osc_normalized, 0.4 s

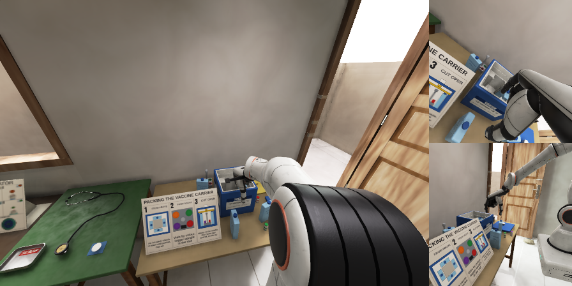R 539 -176 296, 0 -7 -100, 99 -15 1, 70, tips 21 3 177, 21 129 178, 9 62 105, -14 58 94, -30 55 84. Base. Camera 28 129 900, 84 -26 -47, -30 -96 0

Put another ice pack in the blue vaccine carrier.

[-0.288, 0.193, -0.224, 0.324, -0.056, -0.048, -0.03, 0.000, 0.000, 0.000, 0.000, 0.000, 0.000, 0.000, 0.000, 0.000, 0.000, 0.000, 0.000, 0.000, 0.000, 0.000, 0.000, 0.000, 0.000]
